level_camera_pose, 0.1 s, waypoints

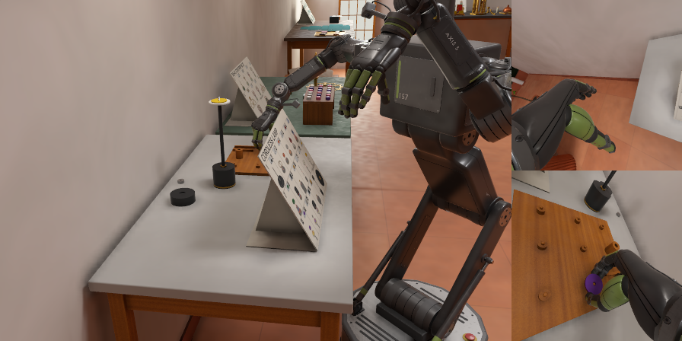R 16 677 1814, 0 100 0, -74 0 -67, 35, tips 15 22 124, 23 72 125, 6 72 125, -10 40 61, -21 39 55. L 212 272 951, 0 100 0, 82 0 57, 96, tips 15 12 123, 21 -106 124, 4 -106 125, -13 -107 122, -28 -104 102. Base. Camera 708, -1 40 92, 100 3 0
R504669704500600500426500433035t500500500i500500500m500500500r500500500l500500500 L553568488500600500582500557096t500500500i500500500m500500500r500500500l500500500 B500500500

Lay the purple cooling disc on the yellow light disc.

R504666704500600500426500433020t501507499i499496499m500498499r500501497l500501498
